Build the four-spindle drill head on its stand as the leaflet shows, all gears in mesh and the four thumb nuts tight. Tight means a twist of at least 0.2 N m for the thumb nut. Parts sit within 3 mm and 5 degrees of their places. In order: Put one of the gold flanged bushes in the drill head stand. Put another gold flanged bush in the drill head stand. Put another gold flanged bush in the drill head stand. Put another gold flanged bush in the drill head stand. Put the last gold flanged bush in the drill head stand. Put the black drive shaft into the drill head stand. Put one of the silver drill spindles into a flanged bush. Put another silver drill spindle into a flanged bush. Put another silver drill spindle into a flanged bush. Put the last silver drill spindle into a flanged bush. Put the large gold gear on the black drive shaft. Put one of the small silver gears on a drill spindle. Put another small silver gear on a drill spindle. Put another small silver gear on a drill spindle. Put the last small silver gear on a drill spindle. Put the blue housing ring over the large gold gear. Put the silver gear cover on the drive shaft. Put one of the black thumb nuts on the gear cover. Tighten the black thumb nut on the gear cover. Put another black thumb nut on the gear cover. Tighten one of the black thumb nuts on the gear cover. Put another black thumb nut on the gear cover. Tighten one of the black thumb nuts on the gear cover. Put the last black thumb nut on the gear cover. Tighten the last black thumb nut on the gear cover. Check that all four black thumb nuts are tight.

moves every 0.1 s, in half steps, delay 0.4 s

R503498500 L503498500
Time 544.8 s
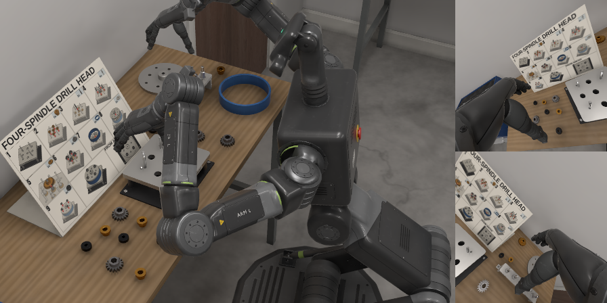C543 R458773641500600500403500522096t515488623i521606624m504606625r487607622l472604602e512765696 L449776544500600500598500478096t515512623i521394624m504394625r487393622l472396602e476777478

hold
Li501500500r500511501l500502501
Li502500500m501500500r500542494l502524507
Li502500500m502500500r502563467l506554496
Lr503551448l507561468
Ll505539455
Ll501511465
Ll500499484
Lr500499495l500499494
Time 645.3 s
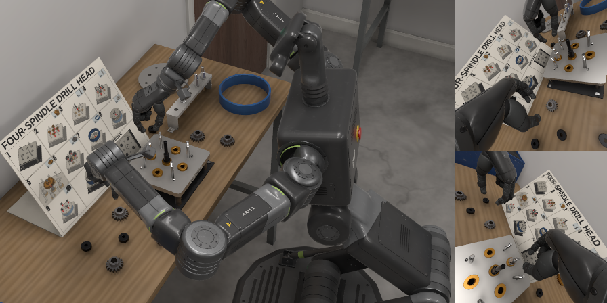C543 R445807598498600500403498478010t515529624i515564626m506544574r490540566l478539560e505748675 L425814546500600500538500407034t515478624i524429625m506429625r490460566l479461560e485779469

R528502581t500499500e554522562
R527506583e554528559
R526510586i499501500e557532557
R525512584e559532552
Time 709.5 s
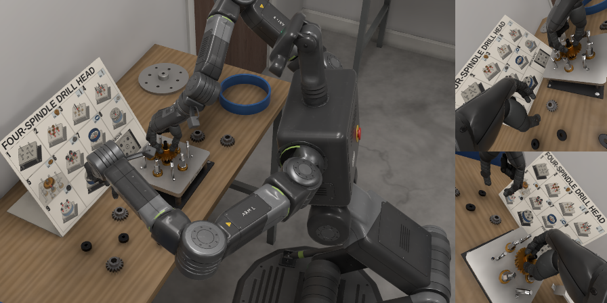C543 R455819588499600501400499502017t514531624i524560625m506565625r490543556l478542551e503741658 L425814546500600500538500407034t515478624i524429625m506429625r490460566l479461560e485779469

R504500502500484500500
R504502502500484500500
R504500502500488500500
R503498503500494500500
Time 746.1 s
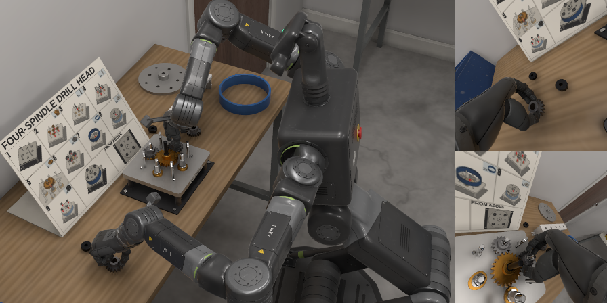C543 R460824600500600501468499595031t515524624i524570625m506569625r490540566l479539559e491755647 L426844511500600499596500472026t515473624i524432626m506432624r490458556l478458551e510789453

Lt500503501i500498500m500498501r500501505l501502505
L501496502t500504500r500500503
Lr500500502
Lt500495500i500505500m500505500r500501504l500500504
Lt500495500l500500503
Li500506500m500506500
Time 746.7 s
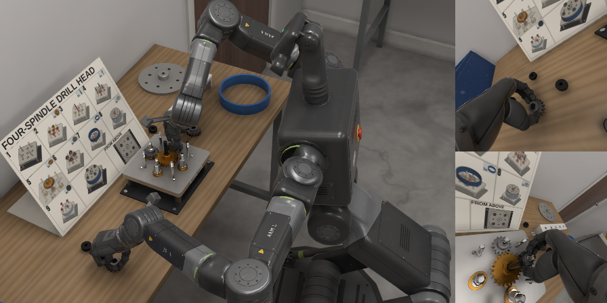C543 R460824600500600501468499595031t515524624i524570625m506569625r490540566l479539559e491755647 L426844511500600499596500472027t515474624i524432625m506432625r490459562l479460555e510789453

Li500502499m500502499
Lt501490497i499505498m500505497r500500498l500500499
Lt501482495i499508497m500508496r500500497l501500497
Lt502480494i499509497m500509496
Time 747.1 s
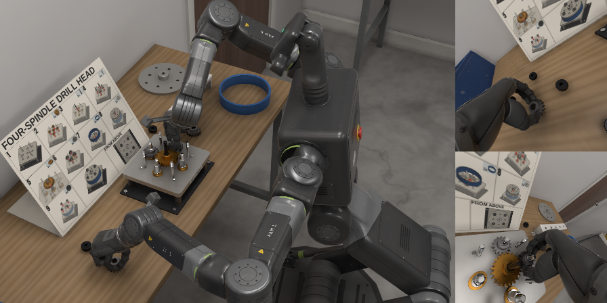C543 R460824600500600501468499595031t515524624i524570625m506569625r490540566l479539559e491755647 L426844511500600499596500472026t515474625i524433626m506433626r490460566l479461559e509789453

Lr500500497l501499497
Lr500500497
Ll500500498
Lr500500497l500500498
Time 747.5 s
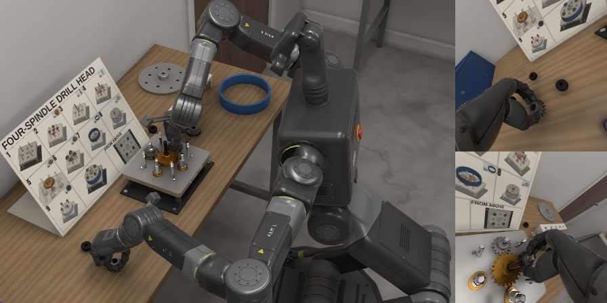C543 R460824600500600501468499595031t515524624i524570625m506569625r490540566l479539559e491755647 L426844511500600499596500472026t515474624i524434625m506434625r490460564l479461557e509789453

hold
Lr500499497l500499498
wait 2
Lr500499498l500499498
Lt501481495i498509498m499508497r500499499l500499499
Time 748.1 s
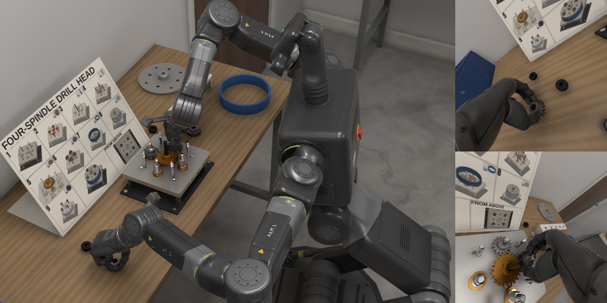C543 R460824600500600501468499595031t515524624i524570625m506569625r490540566l479539559e491755647 L426844511500600499596500472026t515474624i524434625m507434625r490460559l479460554e509789453

Lt501488497i499505499m499504498r500500502l500500502
Lt500497499i499499500m500499500r500501506l501502505
Lt500502500i500497500m500496500l501502507
Li500496500
Lt499503500m500497500r500500502l500501504
L501496502500502500500i500499500r500500502
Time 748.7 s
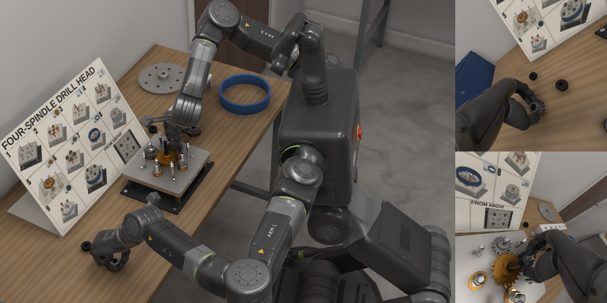C543 R460824600500600501468499595031t515524624i524570625m506569625r490540566l479539559e491755647 L426844511500600499596500472026t515474624i524434625m506434625r490459558l478459553e509789453

L503496503500508500500r500500502l500500501
L503496503500510500500r500500502
L503498500500506500500
hold
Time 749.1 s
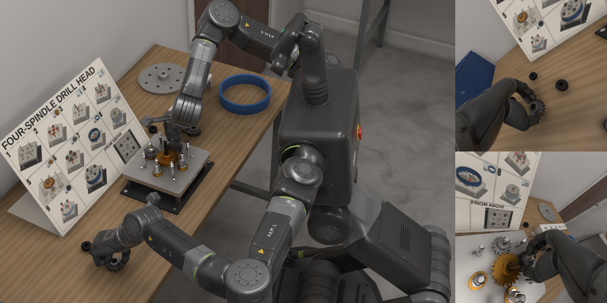C543 R460824600500600501468499595031t515524624i524570625m506569625r490540566l479539559e491755647 L426844511500600499596500472032t515476624i524430625m506430625r490460564l479461559e509789453

hold
Lt500499500i500502500m500501500
Lt500495500i500505500m500505500
Li500505500
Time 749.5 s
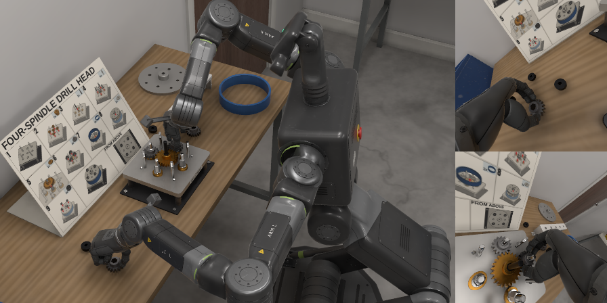C543 R460824600500600501468499595031t515524624i524570625m506569625r490540566l479539559e491755647 L426844511500600499594500467032t515477624i524430625m506430625r490460566l479461560e510789453

Lt500496500i500505500m500499500
Lt500501500i500505500
Lt500498499i500501499m500502499
Lt501491498i499505498m500506498r500500499l500500499
Lt502483496i499507498m500509498r500500497l500500497
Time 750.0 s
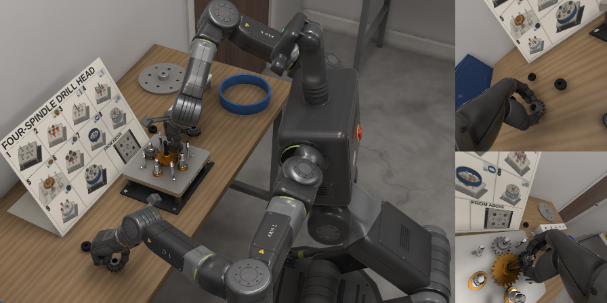C543 R460824600500600501468499595031t515524624i524570625m506569625r490540566l479539559e491755647 L426844511500600499594500467027t515475625i524435625m506431626r490460566l479461560e510789453

Lt502479495i498509498m500510497l501500497
Lr500500497
Lt502480494r500500497l501499497
Li499509497
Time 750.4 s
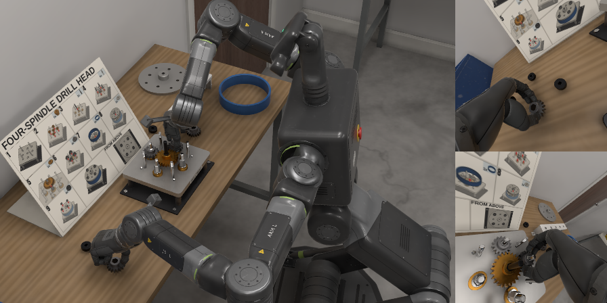C543 R460824600500600501468499595031t515524624i524570625m506569625r490540566l479539559e491755647 L426844511500600499594500467027t515475624i524435625m506431625r490460565l479461559e510789453

Lr500500497l500500498
Lr500500497l500500498
hold
Lt503483495i499507498m499509497r500500499
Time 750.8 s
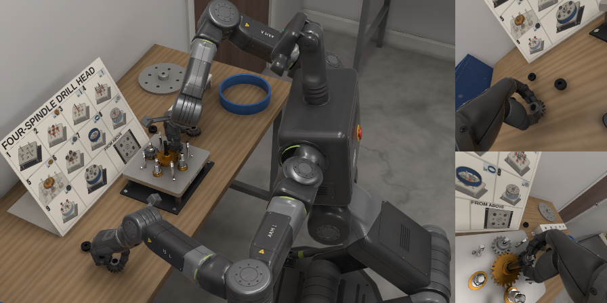C543 R460824600500600501468499595031t515524624i524570625m506569625r490540566l479539559e491755647 L426843511500600499594500467026t514474625i524436626m506431626r490460561l479460556e510789453

Lt502492498i499501499m499504498r500500502l500500502
Lt502500500i500495500m500500499r500500506l500501505
Lt501502500i500494500m500499500l500501505
Lt501503500i500494500m500499500r500500503
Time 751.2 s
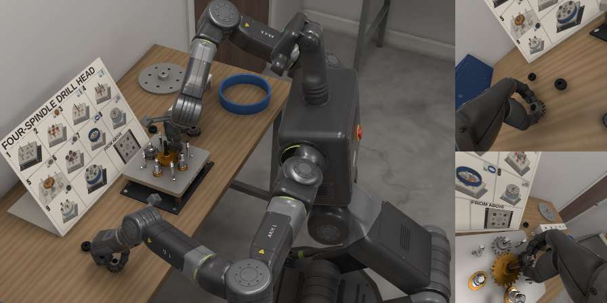C543 R460824600500600501468499595031t515524624i524570625m506569625r490540566l479539559e491755647 L426844511500600499594500467026t514474625i524436625m507431626r490460558l479460553e510789453

Lt500503500i500497500m500499500r500500502l500500502
Lr500500502
hold
L501494502t500499500i500501500
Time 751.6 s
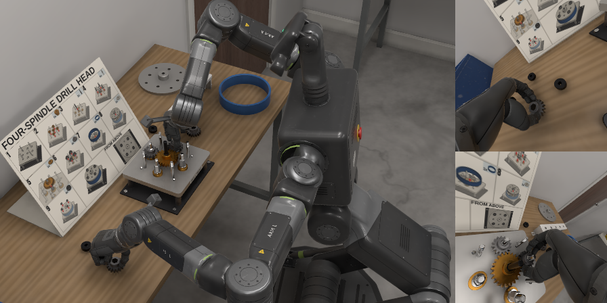C543 R460824600500600501468499595031t515524624i524570625m506569625r490540566l479539559e491755647 L426844511500600499594500467030t515475624i524431625m506430625r490460564l479461558e510789453

Lt500499500
L503494503
L504496502t500499500i500501500m500501500
Lt500495500i500505500m500505500
hold
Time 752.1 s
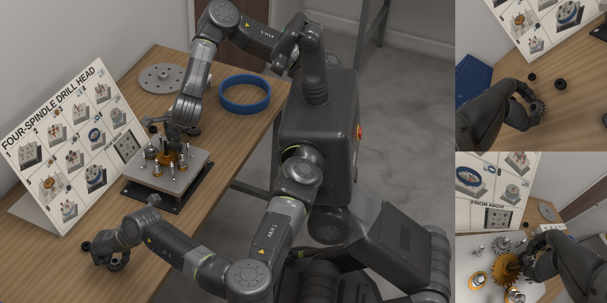C543 R460824600500600501468499595031t515524624i524570625m506569625r490540566l479539559e491755647 L426843511500600499594500467033t515477624i524430625m506429625r490460566l479461559e510789453

Lt500495500i500505500m500505500
Lt500501500i500505500m500505500
Li500505500m500505500
Lt500499500i500501500m500501500
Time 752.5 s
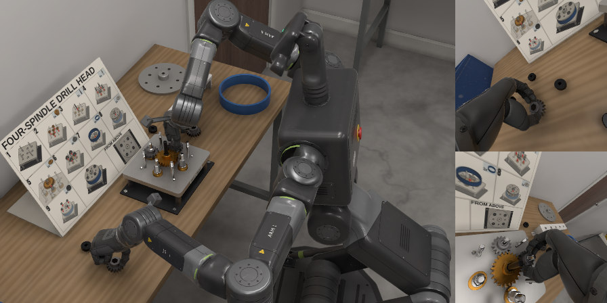C543 R460824600500600501468499595031t515524624i524570625m506569625r490540566l479539559e491755647 L426843511500600499594500467027t515474624i524433625m506432625r490460566l479461559e510789453

Lt501489498i499502499m500501499r500500499l500500499
Lt502481495i499505498m500504498r500500497l500500497
Lt502479493i499508497m499508496l501500497
Lt501482494i499509497m499509496r500500497
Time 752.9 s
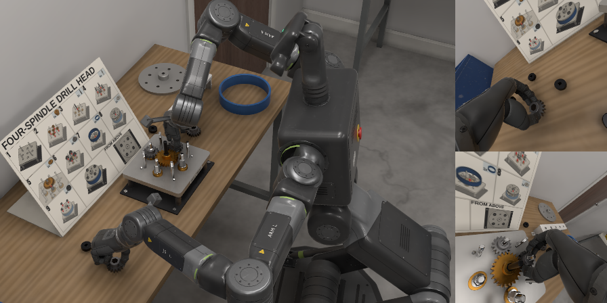C543 R460824600500600501468499595031t515524624i524570625m506569625r490540566l479539559e491755647 L426843511500600499594500467022t515475625i524437626m506438625r490460566l479461559e510789453

Li498511497m499510496r500500497l501499498
Ll500500498
Lm500509497r500500497l500500498
Lr500500497l500500498
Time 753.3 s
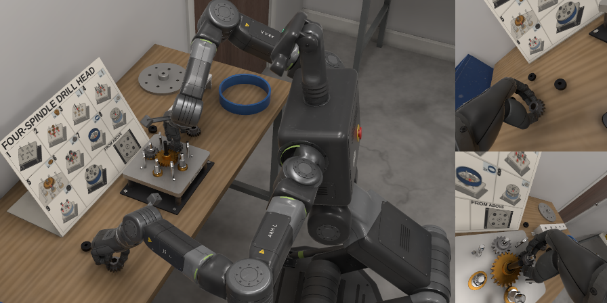C543 R460824600500600501468499595031t515524624i524570625m506569625r490540566l479539559e491755647 L426843511500600499594500467019t515470624i524436625m506437625r490460563l479461557e510789453

hold
Lr499499498l500499498
L501496502
L501494502
L501490502r500499499l500499499
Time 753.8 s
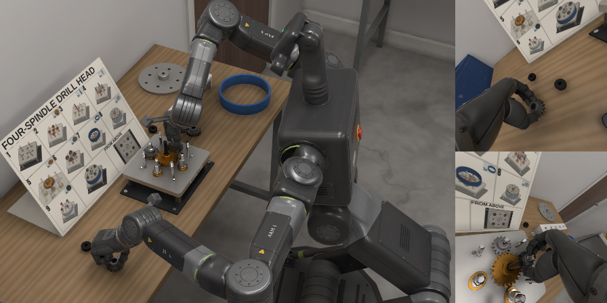C543 R460824600500600501468499595031t515524624i524570625m506569625r490540566l479539559e491755647 L426843511500600499594500467018t515470624i524436626m506438625r491460559l479461554e510789453

L501488502
L501490502
L501490502r500499499l500499499
hold
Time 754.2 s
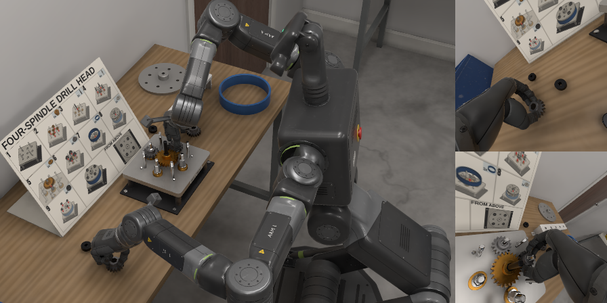C543 R460824600500600501468499595031t515524624i524570625m506569625r490540566l479539559e491755647 L426843511500600499594500467018t515470624i524436626m506438625r490459557l479460552e510789453

L501492502
hold
hold
hold
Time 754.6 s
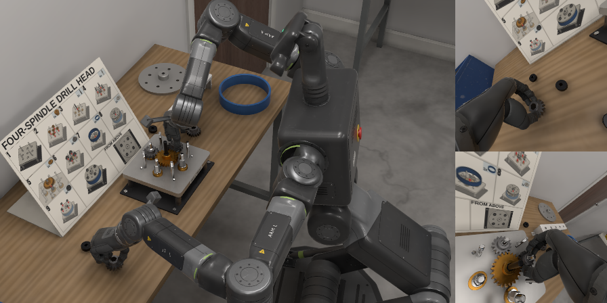C543 R460824600500600501468499595031t515524624i524570625m506569625r490540566l479539559e491755647 L426841511500600499594500467018t515470624i524436626m506438625r490458556l478458551e510789453

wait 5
R501492502 L504488502
R501486502 L504478502
R504474502 L504466502
R504466502e516470494 L503456503
R503460503e523456490 L506448516500496500500e493488504
